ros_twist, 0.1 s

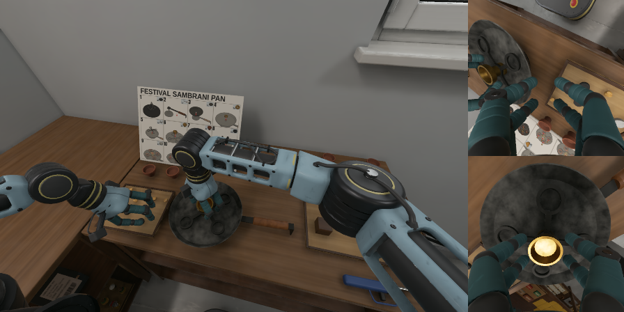R 393 161 97, 0 0 -100, -58 -81 1, 52, tips 18 -34 131, 19 34 131, -19 34 131, -19 -34 131. L 324 314 106, 26 -38 -89, -31 84 -45, 23, tips 19 19 131, 19 -20 131, -19 -19 131, -19 20 131. Base. Head 12 45. Camera 132 20 582, 69 15 -71, 21 -98 0

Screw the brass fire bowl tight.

right_twist: {linear: {x: 0.000, y: 0.000, z: 0.000}, angular: {x: 0.00, y: 0.00, z: 0.00}}
right_gripper: {position: 0.046}
right_thumb: {thumb_x: 0.000, thumb_y: 0.049, thumb_z: 0.010}
right_index: {index_x: 0.000, index_y: -0.048, index_z: 0.000}
right_middle: {middle_x: 0.000, middle_y: -0.051, middle_z: 0.000}
right_ring: {ring_x: 0.000, ring_y: 0.056, ring_z: 0.000}
left_twist: {linear: {x: 0.000, y: 0.000, z: 0.000}, angular: {x: 0.00, y: 0.00, z: 0.00}}
left_gripper: {position: 0.023}
left_thumb: {thumb_x: 0.000, thumb_y: 0.000, thumb_z: 0.000}
left_index: {index_x: 0.000, index_y: 0.000, index_z: 0.000}
left_middle: {middle_x: 0.000, middle_y: 0.000, middle_z: 0.000}
left_ring: {ring_x: 0.000, ring_y: 0.000, ring_z: 0.000}
cmd_vel: {linear: {x: 0.000, y: 0.000}, angular: {z: 0.00}}
head: {pan: 0.00, tilt: 0.00}
